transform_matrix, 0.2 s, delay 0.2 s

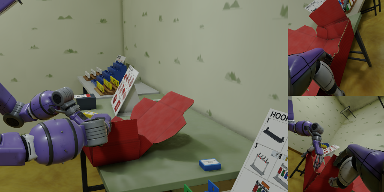R 517 -177 926, 20 61 -76, 23 73 65, 36, tips 15 21 124, 21 72 126, 4 72 125, -13 73 122. L 486 45 819, 0 4 -100, -76 65 3, 96, tips 15 12 123, 21 -106 124, 3 -96 126, -13 -107 121. Base. Camera 344 -1295 1305, 28 94 -21, 96 -29 -3
right matrix: -0.952 0.231 0.199 0.517 0.305 0.728 0.614 -0.177 -0.004 0.646 -0.764 0.926; gripper: 0.036; thumb: 0.015 0.021 0.124; index: 0.021 0.072 0.126; middle: 0.004 0.072 0.125; ring: -0.013 0.073 0.122
left matrix: -0.651 -0.759 -0.001 0.486 -0.759 0.650 0.043 0.045 -0.032 0.029 -0.999 0.819; gripper: 0.096; thumb: 0.015 0.012 0.123; index: 0.021 -0.106 0.124; middle: 0.003 -0.096 0.126; ring: -0.013 -0.107 0.121
base: 0.000 0.000 0.000

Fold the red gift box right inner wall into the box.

right matrix: -0.993 0.092 0.068 0.535 0.114 0.827 0.550 -0.135 -0.005 0.555 -0.832 0.919; gripper: 0.038; index: 0.021 0.074 0.126; middle: 0.004 0.073 0.125
left matrix: -0.746 -0.661 -0.079 0.487 -0.666 0.741 0.088 0.050 0.000 0.118 -0.993 0.811; index: 0.021 -0.105 0.125; middle: 0.007 -0.103 0.128; ring: -0.013 -0.106 0.121
